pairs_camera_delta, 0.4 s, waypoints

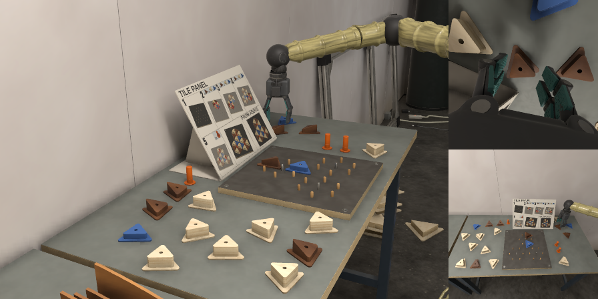R 202 -121 1915, 3 94 35, 96 7 -26, 66. Base. Camera 625, -3 -94 -35

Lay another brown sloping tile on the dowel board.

position x=-1 y=+2 z=+1 rotation rx=+0.2 ry=-0.1 rz=+0.2 | base forward=+0 left=+0 turn_left=+0.0
